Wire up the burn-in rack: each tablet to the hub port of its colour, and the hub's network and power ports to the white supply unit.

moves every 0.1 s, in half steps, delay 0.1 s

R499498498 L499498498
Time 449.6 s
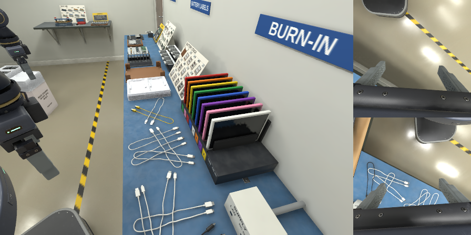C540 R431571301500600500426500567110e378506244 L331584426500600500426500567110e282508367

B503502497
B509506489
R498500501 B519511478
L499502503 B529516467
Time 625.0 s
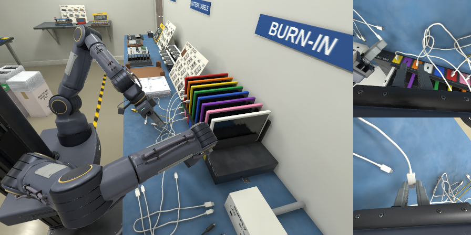C540 R500637350467587536440451564015e454581287 L486618379560578482488531594022e402549445

R509492513520524516500 L513504472492496498500e525512491
R508490516520524513500 L513504472492496498500
R508490516520524513500 L513506475492496498500
R505490516519522511500 L511506476492496498500
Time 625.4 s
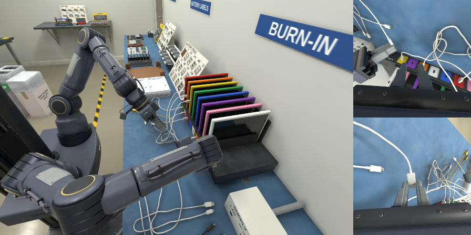C540 R503635354466576555459436564015e455585283 L489620373561576479485537592022e406551443

R507492515521522510500 L511506476492496498500
R507492515520520509500 L512508478492496498500
R506494513519518507500 L512510478493496497500
R505492511518518505500 L513514480493496497500
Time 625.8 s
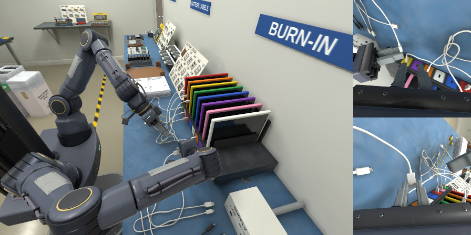C540 R505634357470563572476423558015e453590278 L493622367563574476482543588022e411553439

R504494509515516505500e492520477 L514514477493496497500
R501496509512514504500 L514516477494496499500
R501498509512512504500 L513516480494496499500
R502496506511508502500 L511516484494498499500
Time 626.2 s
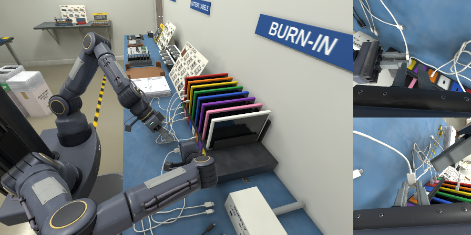C540 R506633359476555580484416553015e452592274 L496625362564573475480547586022e414554435

R500496504506506501500 L507512488494498499500
R500496504503504501500 L502508492
L500502496
hold
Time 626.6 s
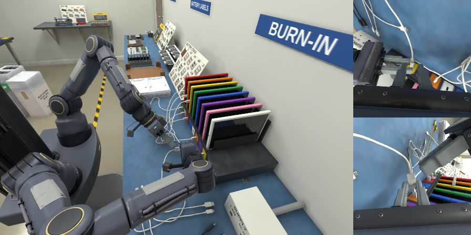C540 R506633360480550584488414549015e451593272 L498628359565571474479550584022e417556433

hold
hold
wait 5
L500502500499500498500
L502504499
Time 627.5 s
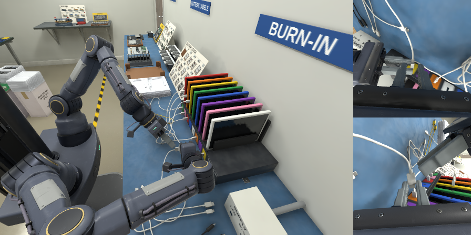C540 R507633360480550584488413549015e451594272 L498628359565571474480550584022e417556432

L506508498
L508510497
L509512496
L511510495499500498500
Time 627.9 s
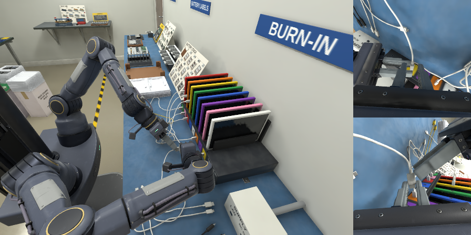C540 R507633360480550584488413549015e451594272 L500631358565571474480550584022e418557431

L509512496
L508512497
L506508498497498499500
L504504500
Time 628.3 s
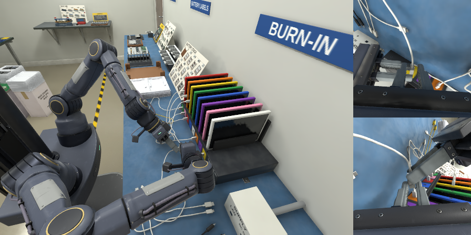C540 R507633360480550584488413549015e451594272 L503633357566570473480551584022e421559430

L502500499500500500500
hold
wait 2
L497500502500500500493
hold
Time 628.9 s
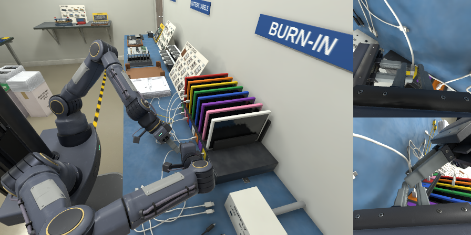C540 R507633360480550584488413549015e451594272 L503634357566570473479551583022e421559429

hold
hold
L498498501500500500493
hold
L498498501499500498497
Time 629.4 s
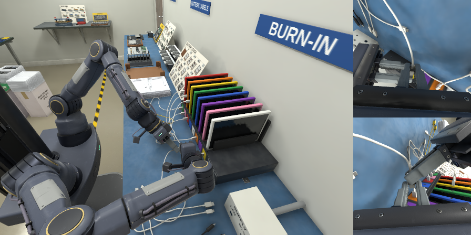C540 R507633360480550584488413549015e451594272 L503634357566571473479551583009e421559429

hold
L496498500500500500500
hold
L497498499500500500497
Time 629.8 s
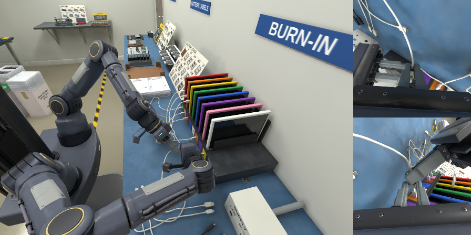C540 R506633360480550584488413549015e451594272 L503634357566570473479551583007e421559429

hold
hold
hold
R497498502500500500512
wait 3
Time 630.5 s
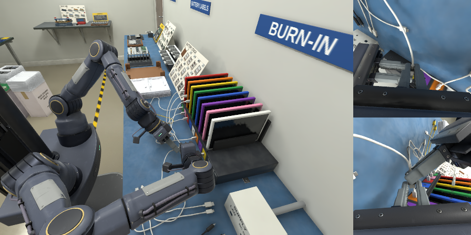C540 R506633359480550584488413548015e451594272 L503634357566570473479551583007e421559429

hold
hold
R499498498
R502494492
R505488485
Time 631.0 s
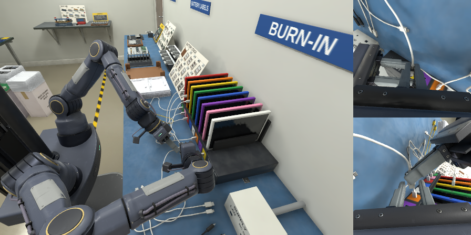C540 R506633359480550584488413548027e451594272 L503634357566570473479551583007e421559429

R508484478
R506484477
R506484480
R503486486499502498500 L498498504
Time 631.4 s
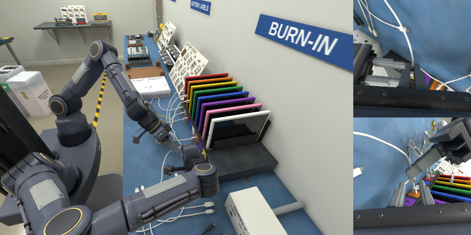C540 R508630355480550584488413548027e450593271 L503634357566570473479551583007e421559429

R500488493 L499498506
R497490495497504499500 L504494514506500501500
R497490495497506499500 L513490527517500504500
R497492495497508499500 L519488545525500505500
